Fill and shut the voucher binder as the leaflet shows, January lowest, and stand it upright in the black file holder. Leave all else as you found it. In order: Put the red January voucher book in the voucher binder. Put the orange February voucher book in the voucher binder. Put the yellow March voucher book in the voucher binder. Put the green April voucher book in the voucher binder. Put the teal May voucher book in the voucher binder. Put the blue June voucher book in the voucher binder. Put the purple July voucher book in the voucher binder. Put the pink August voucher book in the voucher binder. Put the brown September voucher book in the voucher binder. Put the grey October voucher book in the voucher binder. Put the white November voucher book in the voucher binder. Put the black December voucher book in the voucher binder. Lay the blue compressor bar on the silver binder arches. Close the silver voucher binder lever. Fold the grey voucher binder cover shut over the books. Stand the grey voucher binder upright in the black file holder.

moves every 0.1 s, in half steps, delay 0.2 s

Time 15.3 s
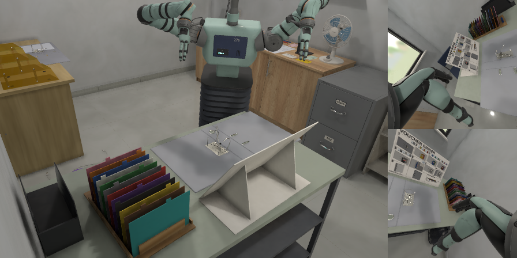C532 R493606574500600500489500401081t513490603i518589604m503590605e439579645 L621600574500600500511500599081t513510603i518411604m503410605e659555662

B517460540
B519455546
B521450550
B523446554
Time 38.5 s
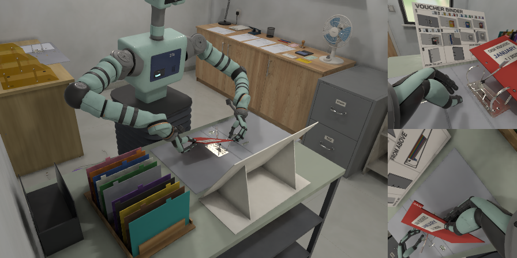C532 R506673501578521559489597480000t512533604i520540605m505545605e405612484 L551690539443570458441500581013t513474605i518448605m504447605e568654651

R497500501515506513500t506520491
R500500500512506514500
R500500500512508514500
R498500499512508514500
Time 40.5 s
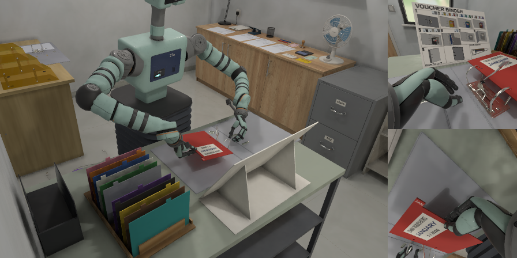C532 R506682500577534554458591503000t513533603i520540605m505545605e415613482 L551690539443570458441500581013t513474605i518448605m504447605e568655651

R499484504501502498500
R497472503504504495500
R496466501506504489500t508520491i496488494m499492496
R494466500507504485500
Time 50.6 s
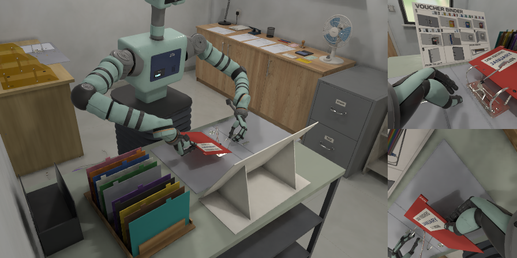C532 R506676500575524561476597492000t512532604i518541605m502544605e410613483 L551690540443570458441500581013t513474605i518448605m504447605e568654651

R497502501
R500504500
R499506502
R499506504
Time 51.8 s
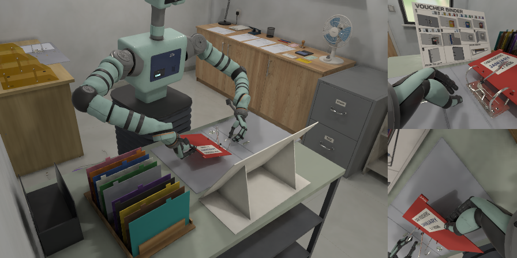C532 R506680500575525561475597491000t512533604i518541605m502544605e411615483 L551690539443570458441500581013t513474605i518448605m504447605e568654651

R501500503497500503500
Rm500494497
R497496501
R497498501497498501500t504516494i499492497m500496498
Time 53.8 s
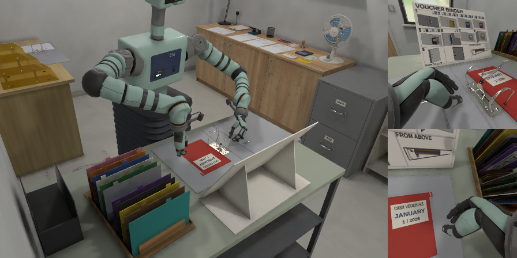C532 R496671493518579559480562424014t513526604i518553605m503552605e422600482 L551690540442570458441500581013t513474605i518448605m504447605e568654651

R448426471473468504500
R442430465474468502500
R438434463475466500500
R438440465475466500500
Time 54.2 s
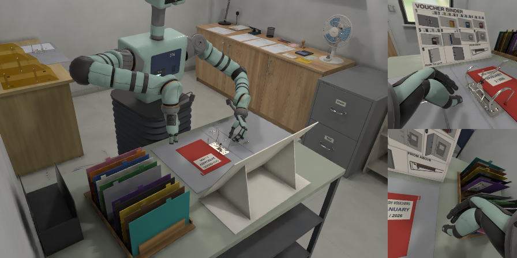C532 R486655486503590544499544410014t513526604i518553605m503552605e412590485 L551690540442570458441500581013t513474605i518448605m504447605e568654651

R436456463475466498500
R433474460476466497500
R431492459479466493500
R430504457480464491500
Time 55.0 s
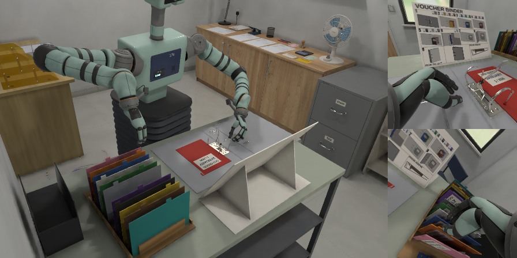C532 R456646466497600509550509414014t513526604i518553605m503552605e377587503 L551690539443570458441500581013t513474605i518448605m504447605e568654651

R472538483490486497500 L499498502
R491536495
R501522503
R501506504
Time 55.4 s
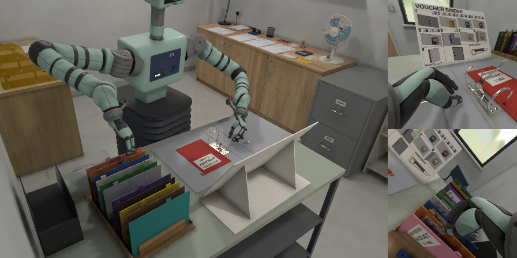C532 R447654460500600500563500422014t513526604i518553605m503552605e370586510 L551690540443570458441500581013t513474605i518448605m504447605e568654651

hold
hold
hold
hold
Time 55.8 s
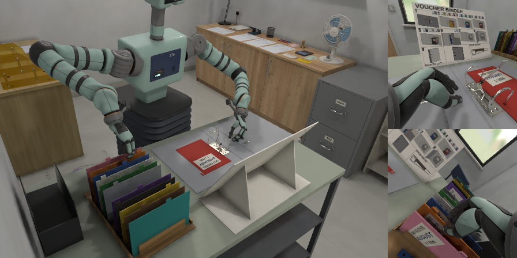C532 R448656460500600500563500422014t513526604i518553605m503552605e370586510 L551690539443570458441500581013t513474605i518448605m504447605e568654651

R502510501t500503500i500498500m500497500
R502522501t500505500i500496500m500495500
R502518501
R500510500t500504500i500496500m500495500
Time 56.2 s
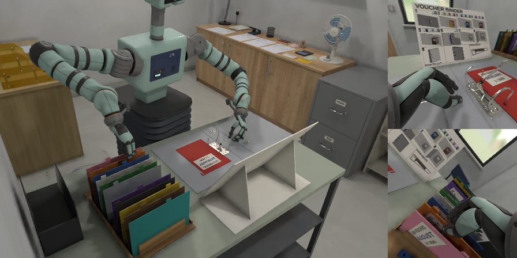C532 R448658460500600500563500422012t513527604i518552605m503551605e371586509 L551690540443570458441500581013t513474605i518448605m504447605e568654651

R499504502501500498500t500504500i500496500m500495500
Rt500504500i500496500m500495500
Rt499504500i500495500m500496500
Rt499500500i500495500m500500499
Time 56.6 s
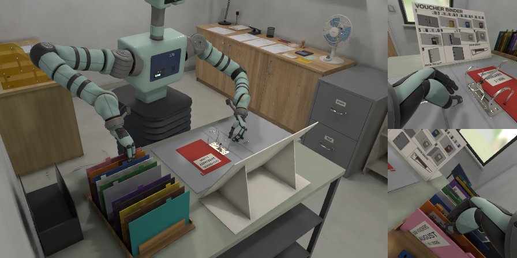C532 R448661460501600500563500422002t513532605i518547605m503545605e372587508 L551690539443570458441500581013t513474605i518448605m504447605e568654651

Rt500505498i500498499m500498499
R499494502t501513495i499495497m501496497
R499470502t502520492i499491495m501493497
R499442502t502519492i499490495e487500515
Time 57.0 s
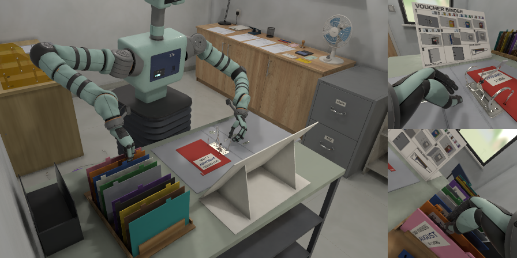C532 R448661460501600500563500422000t513532605i518544605m503545605e372587508 L551690540443570458441500581013t513474605i518448605m504447605e568654651

R499416504m500492496e484502518
R499398504e486500517
R499392502
R499392502
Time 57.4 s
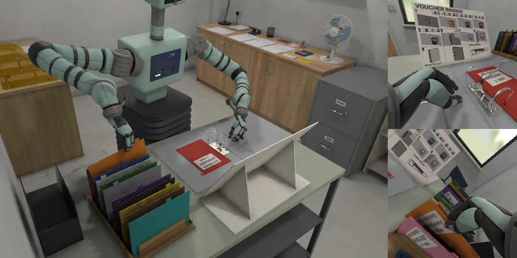C532 R448644460501600500563499422000t513535604i517544605m503544605e368587512 L551690539443570458441500581013t513474605i518448605m504447605e568654651

R501390503
R501392503501500503500
R509404505507506504500
R518424510513514506500
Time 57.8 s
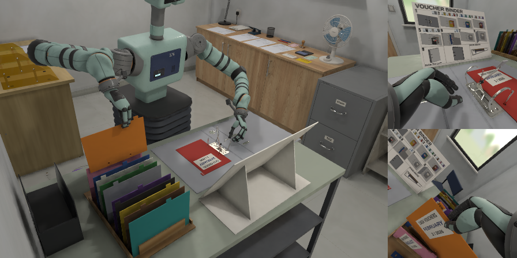C532 R448620460500600500563500422000t513535604i517545605m503544605e368586513 L551690539443570458441500581013t513474605i518448605m504447605e568654651

R529462515518522510500
R536496518523530514500
R538510518527532515500
R538510518527532513500
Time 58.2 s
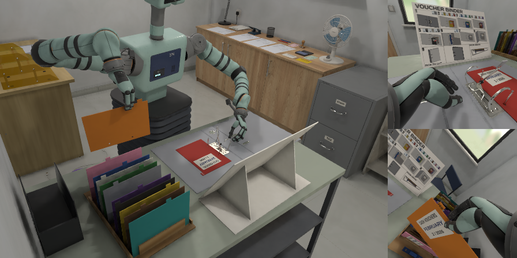C532 R452611462496599512552512416000t513535604i517545605m503544605e374584506 L551690539443570458441500581013t513474605i518448605m504447605e568654650

R539510521525532512500
R539514523526532510500
R538518525527532507500
R540522525527532502500
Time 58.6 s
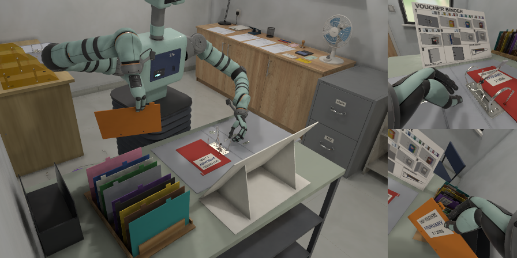C532 R461614467492594534528535411000t513535604i517545605m503544605e387584496 L551690539443570458441500581013t513474605i518448605m504447605e568654651

R540526525525534500500
R540528525526536498500
R540528525527534496500
R540530525525534495500
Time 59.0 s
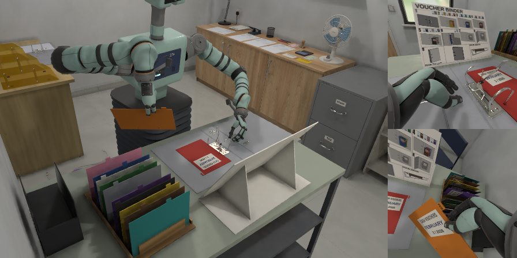C532 R471620473502584554505554416000t513535604i517545605m503544605e397584491 L551690539443570458441500581013t513474605i518448605m504447605e568654651

R540530527524534497500
R540528527527534496500e526502491
R541530528527536496500e521506492
R540532527525536493500
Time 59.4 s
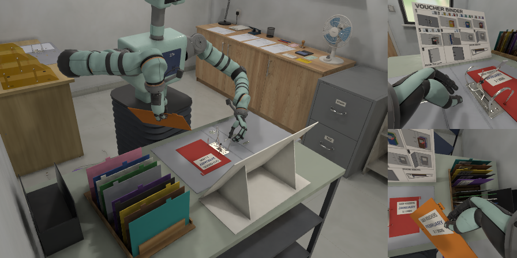C532 R480627479519572567485569429000t513535604i517545605m503544605e403586488 L551690539443570458441500581013t513474605i518448605m504447605e568654651

R538538527525532489500
R534546525525532487500
R531554527524532483500
R531558527523532480500
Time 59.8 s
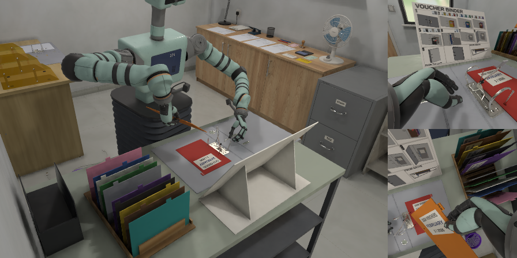C532 R491637485544554572473584453000t513535604i517545605m503544605e406590486 L551690540443570458441500581013t513474605i518448605m504447605e568655651

R531558527522530478500
R531560527522530478500
R531562527521528481500
R530562524518524483500
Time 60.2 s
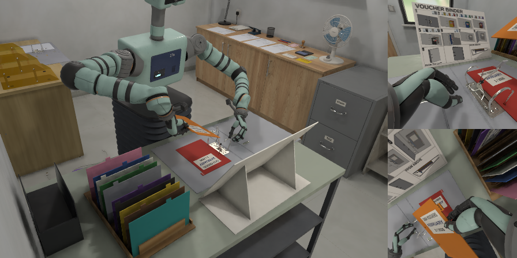C532 R499648490565536567477593473000t513534604i517544605m503544605e404595485 L551690540443570458441500581013t513474605i518448605m504447605e568655651

R523560520512516489500
R516558516504508493500
R511548512501504496500
R507538511
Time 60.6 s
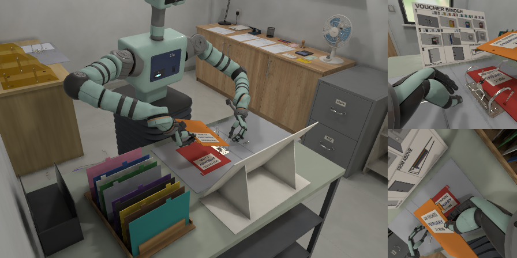C532 R505662495577521560483598487000t513534604i517544605m503544605e406604484 L551690539443570458441500581013t513474605i518448605m504447605e568655651

R504522508
hold
R499498502
hold
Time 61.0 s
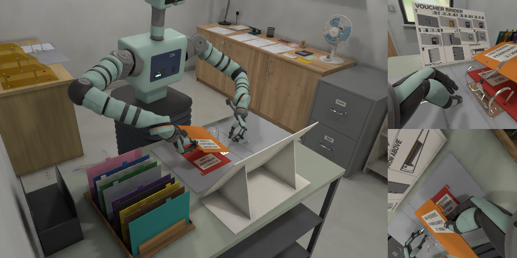C532 R507670496578520559484598488000t513534604i517544605m503544605e408609483 L551690539443570458441500581013t513474605i518448605m504447605e568655651

R499496502
hold
hold
R503506505501498498500
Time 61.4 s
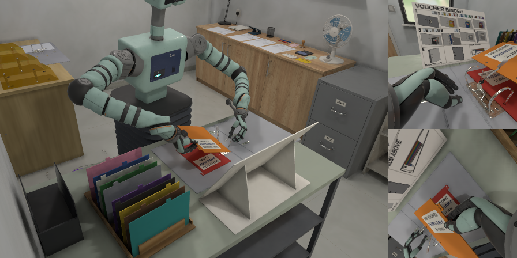C532 R507670496578520559484598488000t513534604i517544605m503544605e408609483 L551690540443570458441500581013t513474605i518448605m504447605e568655651

R508514507501494496500
R510518507503494497500
R506518506503494497500
R503514505
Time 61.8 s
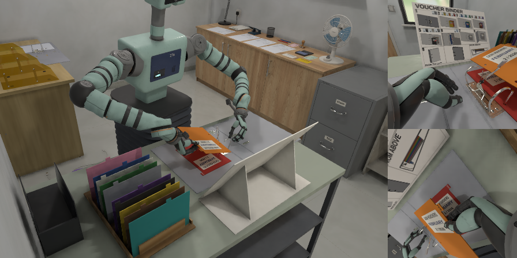C532 R508672497577519561486598488000t513534604i517544605m503544605e410611483 L551690540443570458441500581013t513474605i518448605m504447605e568655651

R499510504
R499506502
R500502500
R499500502
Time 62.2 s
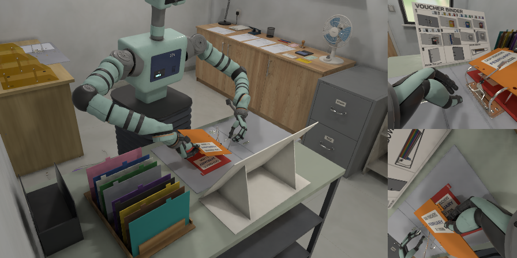C532 R509676497576517563487599489000t513534604i517544605m503544605e411614482 L551690539443570458441500581013t513474605i518448605m504447605e568655651

R499502504
R499502502
R500500500
R497502501
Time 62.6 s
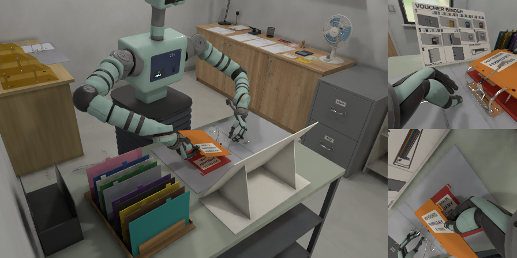C532 R509677497576517563487599489000t513534604i517544605m503544605e412615482 L551690540443570458441500581013t513474605i518448605m504447605e568655651

R497504503
R499508504497500501500
R501514503494500505500
R501516503496500507500t500517493
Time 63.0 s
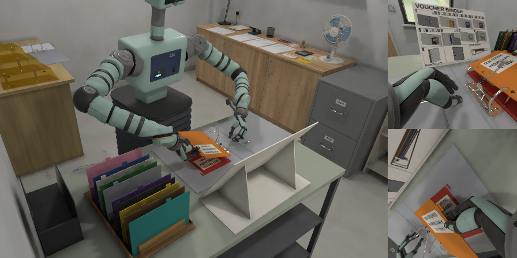C532 R509679497576518563487598488000t513534604i517544605m503544605e412616482 L551690540443570458441500581013t513474605i518448605m504447605e568655651

R501516504496500505500
R501508504497500503500
hold
hold
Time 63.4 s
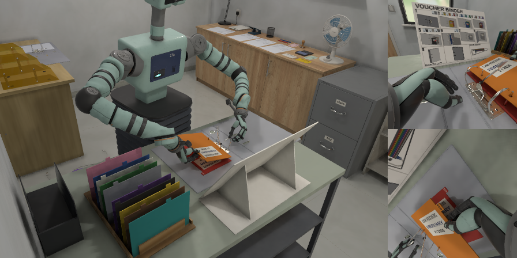C532 R509682498575522563483597486000t513534604i517544605m503544605e414616482 L551690539443570458441500581013t513474605i518448605m504447605e568655651

R501506503489500513500t501513494i500493497m501495497e528478496
R501514503478500529500t500505498i500498499m500498499
R499516502474500536500t500499500i500501500m500501500
R497520501472496535500t500499500
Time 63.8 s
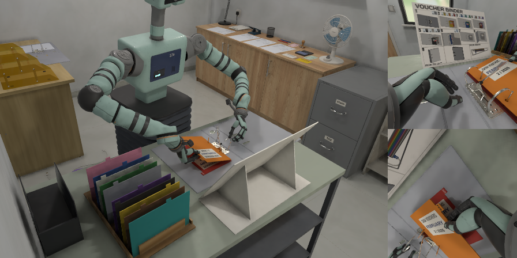C532 R510684498573531561476595480000t513534604i518544605m503544605e416614482 L551690539443570458441500581013t513474605i518448605m504447605e568655651

R500516500472488529500t500498500i500502500m500501500
R501512498476480522500t500498500i500502500m500502500
R490506493486478512500t500494500i500506500m500507499
R481496486494478505500t500493500i500507500m500507499
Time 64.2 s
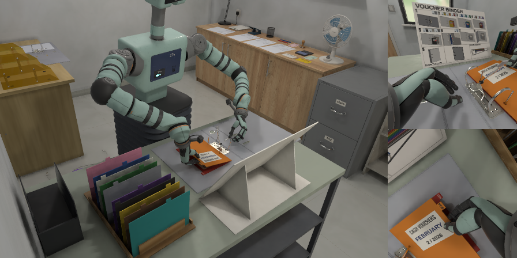C532 R509689497559559556457581459002t513532604i517547605m503546606e428607481 L551690540442570458441500581013t513474605i518448605m504447605e568654651

R479482481497476503500t500495500m500505500
R482468477492474506500t500498500i500502500
R489444475485472508500
R494426473478468510500
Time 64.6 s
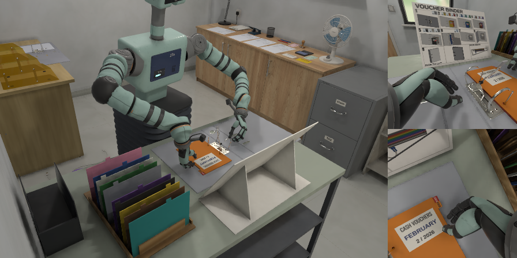C532 R505688493545565562462576448015t512526604i517553605m503553605e429606482 L551690540443570458441500581013t513474605i518448605m504447605e568654651

R495418471475466511500
R493418470477466512500
R488420458476466509500
R482426444474466509500
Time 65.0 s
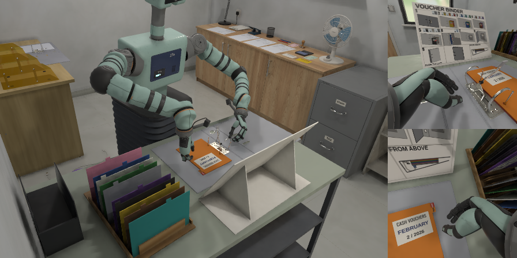C532 R503673487525577559472564428014t512526604i517553605m503553605e429597482 L551690540442570458441500581013t513474605i518448605m504447605e568654651

R475432433477468507500
R471440426478470503500
R467444420479472502500
R465446419479472502500
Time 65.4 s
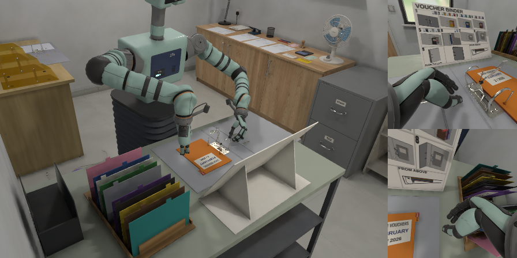C532 R497656470505589546492546412014t512526604i517553605m503553605e424589484 L551690540442570458441500581013t513474605i518448605m504447605e568654651

R467448420477470499500
R465452419477470499500
R462466416478468497500
R460480414478466495500
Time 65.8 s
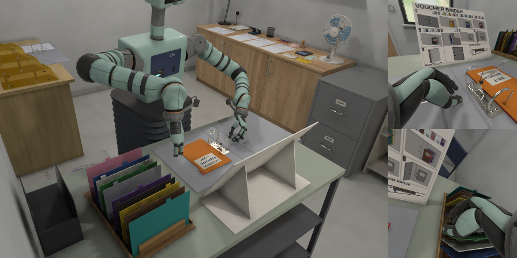C532 R491647454498594533511533406014t512526604i517553605m503553605e419588485 L551690540443570458441500581013t513474605i518448605m504447605e568654651

R462494416479464493500
R461506418480462491500
R461510418480462491500
R462512421480464491500e488522498
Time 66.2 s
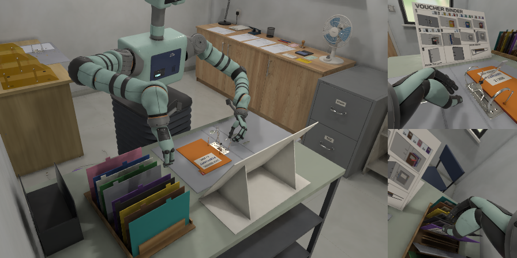C532 R482644434495598517537518409014t512526604i517553605m503553605e412591485 L551690540443570458441500581013t513474605i518448605m504447605e568654651

R466522430482468490500
R471532445484474491500
R484540470489486494500
R496540492
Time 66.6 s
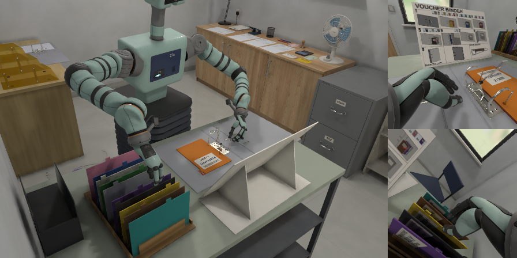C532 R474648416498600503560503420014t512526604i517553605m503553605e408596484 L551690539443570458441500581013t513474605i518448605m504447605e568655651

R501522503
R501506504500500500500
hold
hold
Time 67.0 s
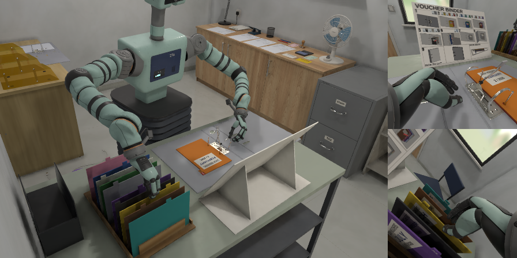C532 R473656413500600500563500423014t512526604i517553605m503553605e408600484 L551690539443570458441500581013t513474605i518448605m504447605e568655651

hold
R501510504t500505500i500497500m501495500
R501524504
R499520504t500505500i500497500m500495500
R499510502t500504500i500496500m500495500
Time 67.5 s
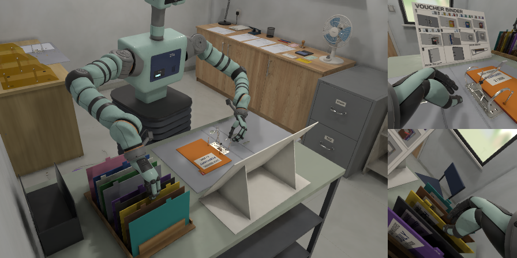C532 R473658413500600500563500423011t512528604i517552605m503551606e408601484 L551690539443570458441500581013t513474605i518448605m504447605e568655651

R499504502t500504500m500495500
Rt500504500i500496500m500494500
R499496504i500496500m500498499
Rt500499500i500496500m500500499
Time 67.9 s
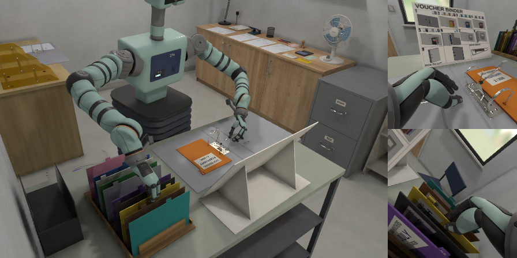C532 R473661413500600500563500423002t513532605i517548605m504545606e408603483 L551690539443570458441500581013t513474605i518448605m504447605e568655651

Ri500496500
Rt501506498i500499499m500496499
Rt501514495i500495497m500494498
R499494504t502521492i499492496m500493497
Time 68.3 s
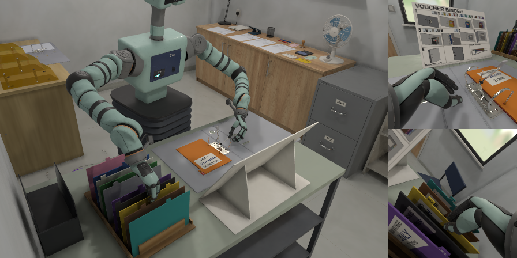C532 R473661413500600500563500423001t513531605i518544605m503545605e408603483 L551690539443570458441500581013t513474605i518448605m504447605e568655651

R499472504i499490495m501492496
R499444502t502519492
R501418504
R501402504
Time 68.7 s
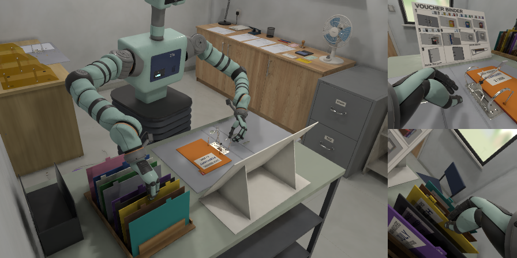C532 R473657413500600500563500423000t513534604i517544604m503544606e408602484 L551690539443570458441500581013t513474605i518448605m504447605e568655651

R499394504e509466505
R499394504e513462506
R501394504
R501396504
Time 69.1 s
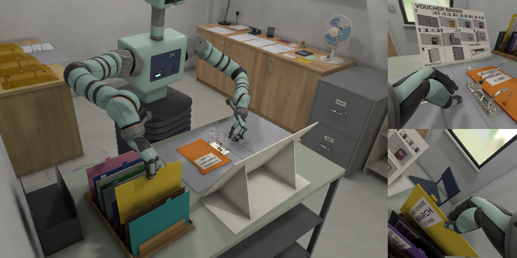C532 R473636413500600500563500423000t513534604i517544604m504544605e407595485 L551690539443570458441500581013t513474605i518448605m504447605e568655651

R497402516504504501500
R492412533508510502500
R485450560515518507500
R479488586522524511500
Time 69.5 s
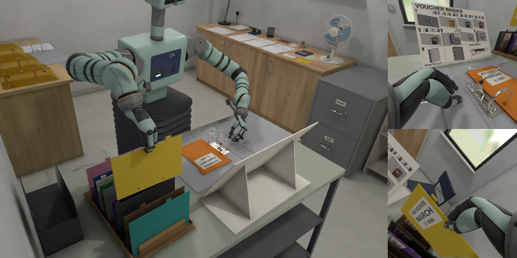C532 R473615416500600502562502421000t513535604i517545604m504544605e410588486 L551690539443570458441500581013t513474605i518448605m504447605e568655651

R473504596524528512500
R473510598525528514500
R475512599527528513500
R477512598527528513500
